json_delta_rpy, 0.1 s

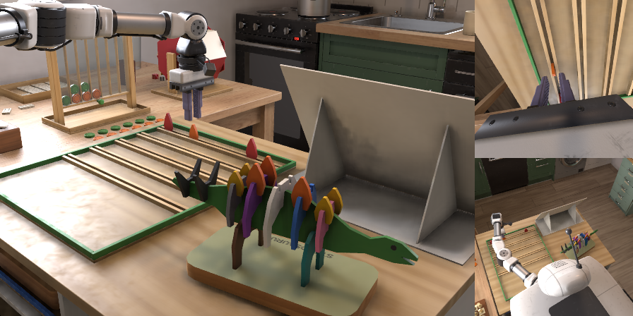R 928 48 81, 0 0 -100, -100 8 0, 21. Base. Camera -56 -838 487, 74 56 -37, 60 -80 0

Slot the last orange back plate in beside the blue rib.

{"arm": {"position": {"x": 0.0, "y": 0.0, "z": -8.9}, "rotation": {"roll": 0.0, "pitch": 0.0, "yaw": -0.5}}}
